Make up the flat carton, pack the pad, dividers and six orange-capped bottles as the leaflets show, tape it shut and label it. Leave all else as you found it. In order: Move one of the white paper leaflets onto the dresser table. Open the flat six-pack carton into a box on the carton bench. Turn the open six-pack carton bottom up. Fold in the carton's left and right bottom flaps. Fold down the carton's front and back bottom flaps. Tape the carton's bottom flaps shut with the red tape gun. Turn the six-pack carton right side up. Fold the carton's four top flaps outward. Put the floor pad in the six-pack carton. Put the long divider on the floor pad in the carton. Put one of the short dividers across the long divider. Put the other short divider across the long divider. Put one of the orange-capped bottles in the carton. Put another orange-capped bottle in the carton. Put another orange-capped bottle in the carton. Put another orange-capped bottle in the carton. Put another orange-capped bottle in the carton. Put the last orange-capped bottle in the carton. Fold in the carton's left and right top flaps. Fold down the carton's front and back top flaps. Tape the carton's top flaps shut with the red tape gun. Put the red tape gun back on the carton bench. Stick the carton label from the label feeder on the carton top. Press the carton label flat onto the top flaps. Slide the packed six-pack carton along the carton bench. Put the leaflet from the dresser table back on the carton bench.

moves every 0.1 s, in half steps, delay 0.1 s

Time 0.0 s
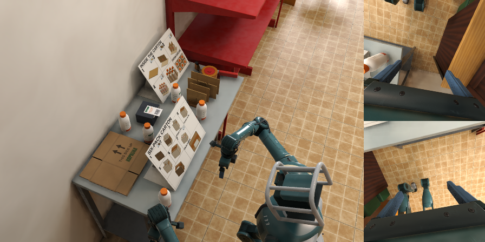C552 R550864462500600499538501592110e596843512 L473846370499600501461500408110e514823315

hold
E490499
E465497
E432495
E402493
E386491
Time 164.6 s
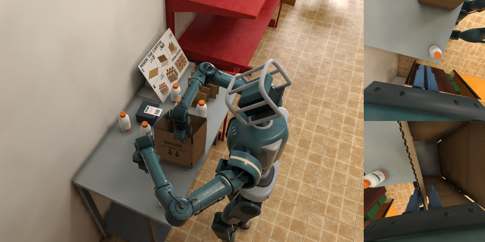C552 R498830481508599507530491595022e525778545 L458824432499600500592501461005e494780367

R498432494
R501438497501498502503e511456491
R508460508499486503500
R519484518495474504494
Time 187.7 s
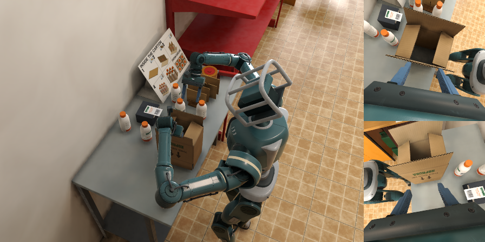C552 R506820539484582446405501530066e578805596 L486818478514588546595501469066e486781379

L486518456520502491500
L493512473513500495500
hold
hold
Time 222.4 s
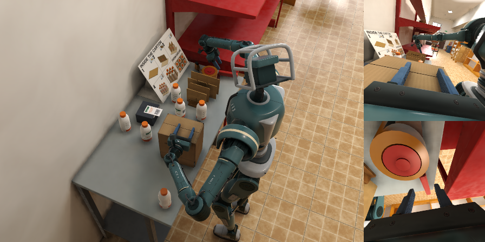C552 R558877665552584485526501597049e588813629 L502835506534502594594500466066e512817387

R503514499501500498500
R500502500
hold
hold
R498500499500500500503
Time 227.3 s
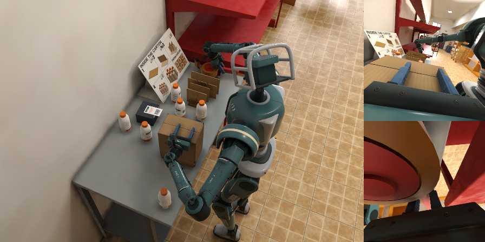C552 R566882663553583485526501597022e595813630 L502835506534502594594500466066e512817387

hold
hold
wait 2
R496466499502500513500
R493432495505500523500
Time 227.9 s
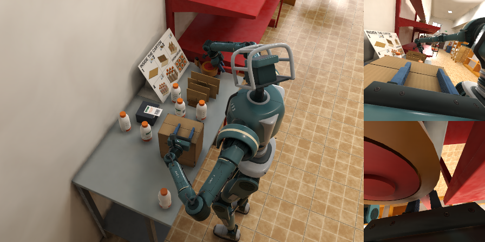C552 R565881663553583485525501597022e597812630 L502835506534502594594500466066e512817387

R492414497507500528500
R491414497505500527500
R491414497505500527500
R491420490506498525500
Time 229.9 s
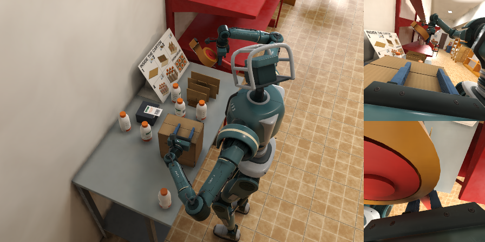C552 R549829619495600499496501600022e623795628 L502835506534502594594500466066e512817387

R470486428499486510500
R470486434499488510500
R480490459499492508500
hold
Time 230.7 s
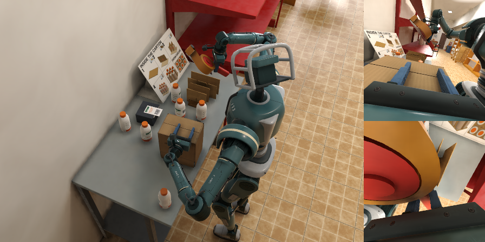C552 R543827604488599498486501599022e617797630 L502835506534502594594500466066e512817387

R475496498499492510500 L498506499
R453492496502484520500
R438492495502480524500e481500506 L498508499
R436492495502480526500
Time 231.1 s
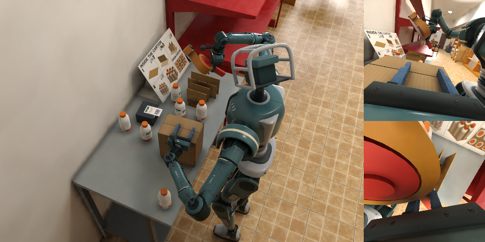C552 R535826604479598497477498597022e613797630 L502835506534502594594500466066e512817387

R437492497502480526500 L500508500
R439492498502480524500 L500508500
R439492498502480524500
R438492495502480524500
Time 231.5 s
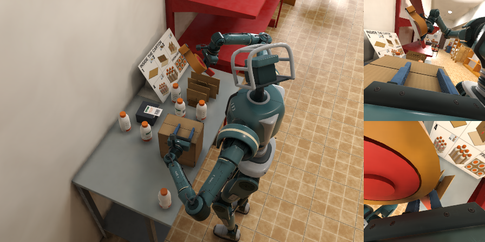C552 R523825603463593495463491593022e609799631 L502835506534502594594500466066e512817387

R444490496504482525500
R449486495505482523500e487498502
R453484494505484523500
R453484494505484521500
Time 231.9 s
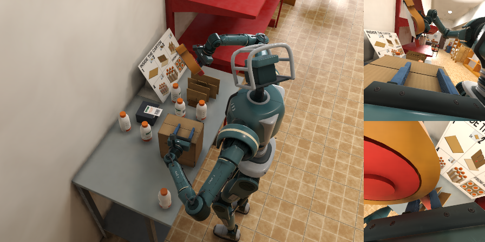C552 R511823603450586493454480587022e606799631 L502836506534502594594500466066e512817387

R454486492505484521500
R451484494505484521500
R453482494507484522500
R456482493509484522500
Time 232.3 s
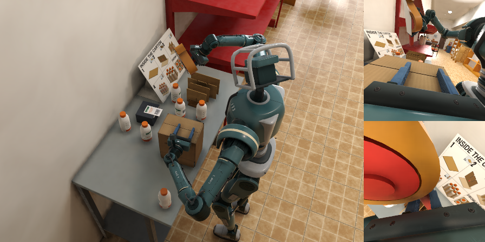C552 R501821601438578490447468579022e602801632 L502836506534502594594500466066e512817387

R456482491509484522500
R457482489507484522500
R458480487508484520500
R458480487510486520500
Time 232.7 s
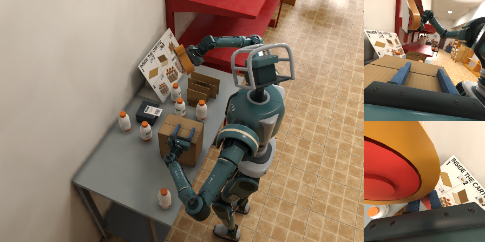C552 R492818599428569488445454570022e598803632 L502836506534502594594500466066e512817387

R460478486510486520500
R462478487510486520500
R462476487511486523500
R464476488511486523500
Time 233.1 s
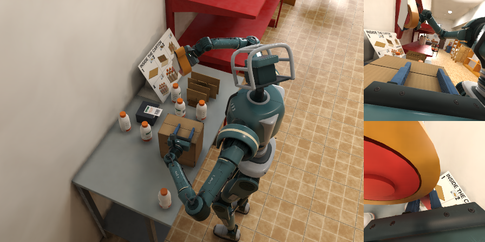C552 R484813597420558485446440559022e594804631 L502836506534502594594500466066e512817387

R465476486512486521500
R465476486512486521500
R465474486512486521500
R469474485512488521500e482498498
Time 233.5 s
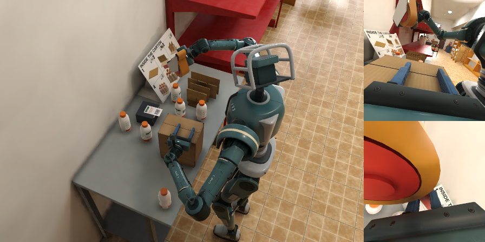C552 R476809594413546482451426547022e590806631 L502836506534502594594500466066e512817387

R469474485512488521500
R472474484514488522500
R472474484514488520500
R474474485512490519500
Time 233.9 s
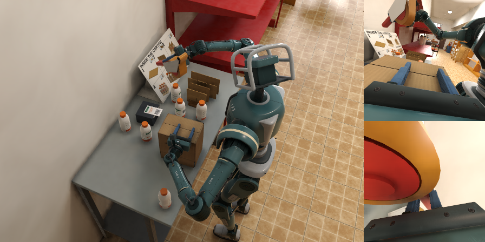C552 R470804591409534478460415534022e586807630 L502836506534502594594500466066e512817387

R482484490506494513500
R495494496
hold
R502498501499500497500
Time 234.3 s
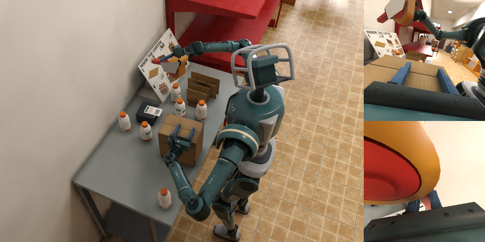C552 R468802590407529477465411530022e584808630 L502836506534502594594500466066e512817387

R500500500
R500500500497500497500
hold
hold
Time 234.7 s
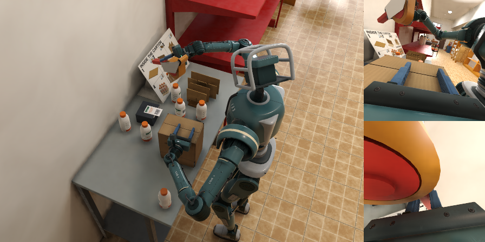C552 R468802590408530477464412531022e584807630 L502836506534502594594500466066e512817387

R489486490507494509500
R477476479514490520500
R472470476519488526500
R473470474518488527500
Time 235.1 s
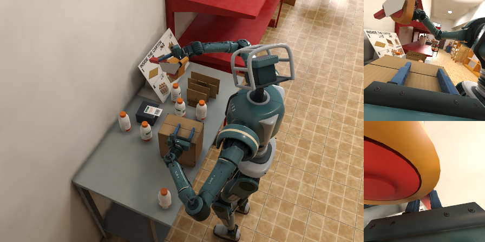C552 R464798586406521473473406520022e581808629 L502836506534502594594500466066e512817387

R477470475518490527500
R479470474518490527500
R482472473519490526500
R483474469519490526500
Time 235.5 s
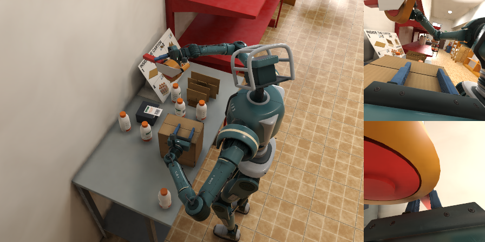C552 R459792581405506468493400504022e576810627 L502836506534502594594500466066e512817387

R486474468518490527500
R488474466518490527500
R492474468518490527500
R493474466518492527500
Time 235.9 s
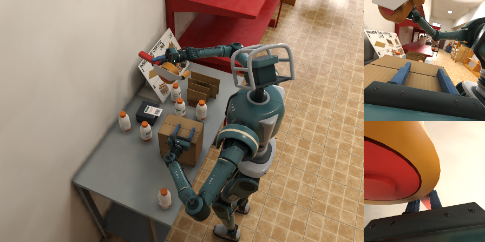C552 R457787575408493462511401491022e573811626 L502836506534502594594500466066e512817387

R495476466518492527500
R495478466518492527500
R497478465518492527500
R500478462517492529500
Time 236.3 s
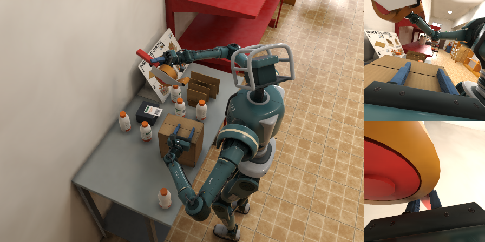C552 R456782567414478454535409477022e568812624 L502836506534502594594500466066e512817387

R502480463517494529500
R505482461517494529500
R505484461517494529500
R507484462517494529500
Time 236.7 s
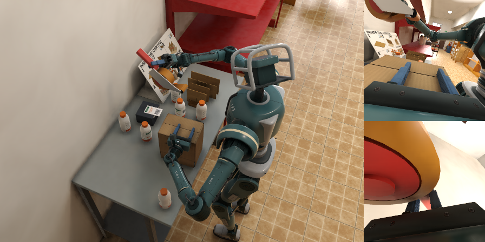C552 R456778559423466446556424468022e563814621 L502836506534502594594500466066e512817387

R509486461517494529500
R512486460515494531500
R514488458515494531500
R516492459515494531500e481502487
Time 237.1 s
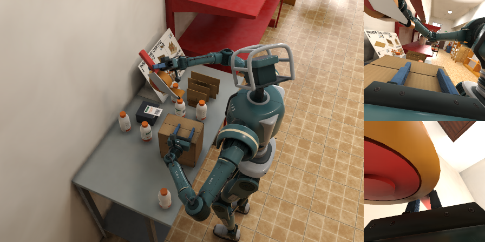C552 R459776551434457438573443462022e559817618 L502836506534502594594500466066e512817387

R518492460517492531500
R519494462514494532500
R523496459514494532500
R525496460512494532500
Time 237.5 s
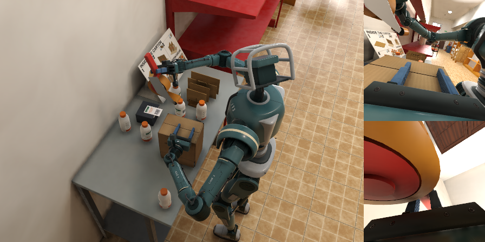C552 R463775542448450430586466461022e555818615 L502836506534502594594500466066e512817387

R526496460512494532500
R527500459512494534500
R527502459512492534500
R526504462510492531500
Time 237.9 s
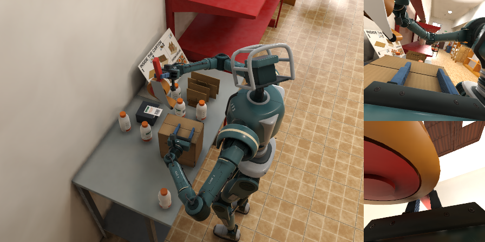C552 R469775534465446424593491463022e551820611 L502836506534502594594500466066e512817387

R517502476508496520500
hold
hold
R500498500499500502500
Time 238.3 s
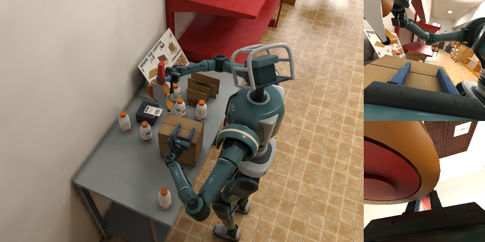C552 R471775531471446421594501465022e550821610 L502836506534502594594500466066e512817387

hold
hold
E502500
E516500
E543499
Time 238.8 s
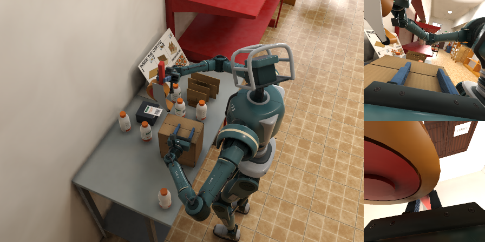C552 R471775531471446421594501465022e550821610 L502836506534502594594500466066e512817387

E578497
E610496
E632495
L498508499 E642495
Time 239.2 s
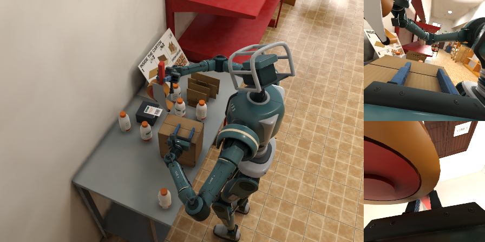C552 R471775531471446421594501465022e550821610 L502836506534502594594500466066e512817387

E639496
E622496
E593497
E556498
